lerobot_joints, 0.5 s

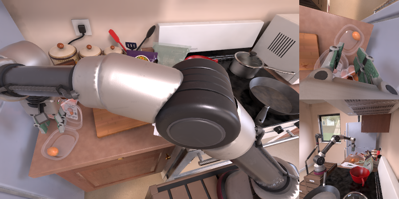R joints -64 43 59 6 72 68, 617 545 123, -5 13 -99, 10 99 12, 41. Camera 291 320 584, 61 -22 -76, -25 -96 7
{"j1.pos": -63.9, "j2.pos": 43.1, "j3.pos": 59.5, "j4.pos": 5.9, "j5.pos": 72.0, "j6.pos": 67.6, "grip.pos": 37}

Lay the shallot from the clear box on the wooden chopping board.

{"j1.pos": -62.6, "j2.pos": 42.8, "j3.pos": 61.7, "j4.pos": 13.3, "j5.pos": 68.3, "j6.pos": 42.7, "grip.pos": 37}
